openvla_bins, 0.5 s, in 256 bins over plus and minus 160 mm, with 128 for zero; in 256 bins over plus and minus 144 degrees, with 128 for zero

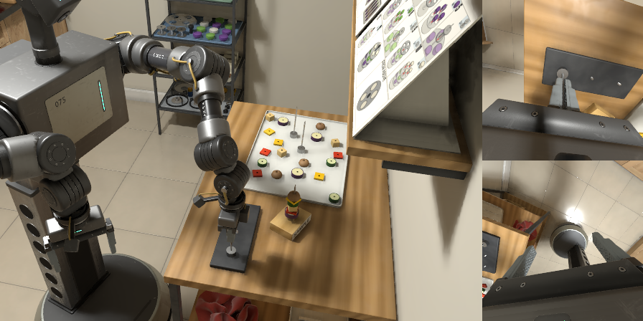R -346 212 1036, -3 77 63, -89 26 -36, 110. L -27 206 1271, -3 77 63, 21 -62 76, 4. Base. Camera 1053, 3 -77 -63

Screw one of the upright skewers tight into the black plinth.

128 128 128 128 128 128 255 128 128 128 128 128 128 34 128 128 128
